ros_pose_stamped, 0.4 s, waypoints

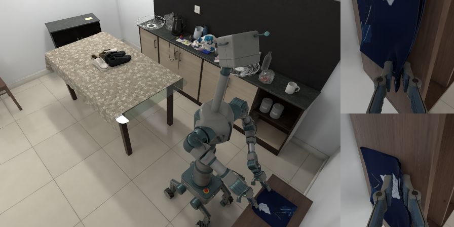R 467 1 651, 76 2 -65, -65 -1 -76, 16. L 465 180 650, 76 1 -65, -65 0 -76, 16. Base. Camera 524 -879 2235, -51 48 -71, 69 73 0
right_pose: {position: {x: 0.4675, y: 0.0015, z: 0.6511}, orientation: {x: -0.648, y: 0.635, z: -0.293, w: 0.301}}
right_gripper: {position: 0.0160}
left_pose: {position: {x: 0.4646, y: 0.1798, z: 0.6502}, orientation: {x: -0.644, y: 0.639, z: -0.294, w: 0.299}}
left_gripper: {position: 0.0157}
base: {forward: 0.0000, left: 0.0000, turn_left: 0.000}

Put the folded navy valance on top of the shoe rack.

right_pose: {position: {x: 0.4077, y: -0.0087, z: 0.6633}, orientation: {x: -0.681, y: 0.641, z: -0.251, w: 0.249}}
left_pose: {position: {x: 0.4050, y: 0.1825, z: 0.6642}, orientation: {x: -0.662, y: 0.654, z: -0.257, w: 0.261}}
base: {forward: 0.0000, left: 0.0001, turn_left: 0.000}
